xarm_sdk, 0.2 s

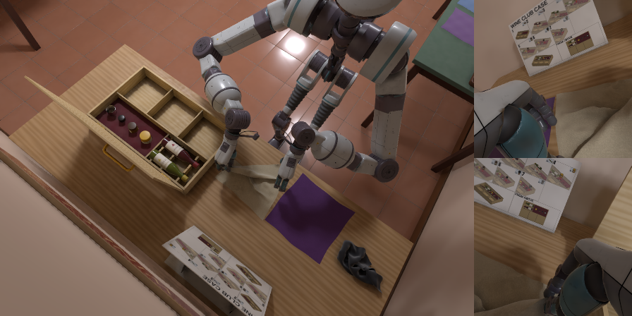R 698 -95 887, 2 20 -98, 100 -8 0, 0, tips 21 45 154, 30 63 155, 5 59 154. L 597 124 895, 7 1 -100, -92 -37 -7, 53, tips 21 -22 153, 30 -95 154, 6 -96 155. Base. Camera 1156 166 2197, -36 -18 -91, -59 80 8
right.set_servo_cartesian([698.1, -95.0, 887.0, 180.0, -11.4, 85.6])
right.set_gripper_position(0)
right.move_thumb(21.1, 44.9, 154.2)
right.move_index(29.8, 63.3, 155.1)
right.move_middle(5.4, 59.3, 154.0)
left.set_servo_cartesian([596.7, 123.7, 894.9, -176.1, -1.1, -68.0])
left.set_gripper_position(377)
left.move_thumb(21.3, -22.2, 153.0)
left.move_index(29.7, -95.4, 154.5)
left.move_middle(5.8, -95.6, 154.6)
base.move(0.0, 0.0, 0.0)

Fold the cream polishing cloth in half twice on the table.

right.set_servo_cartesian([698.0, -94.6, 886.6, 180.2, -12.6, 85.1])
right.move_thumb(23.1, 60.8, 149.5)
right.move_index(29.1, 52.1, 150.8)
right.move_middle(5.8, 56.3, 152.4)
left.set_servo_cartesian([573.0, 108.4, 879.2, -178.1, 0.0, -62.6])
left.set_gripper_position(392)
left.move_thumb(21.3, -20.1, 152.9)
left.move_index(29.7, -95.8, 154.7)
left.move_middle(5.8, -95.7, 154.9)
base.move(0.0, -0.2, 0.0)
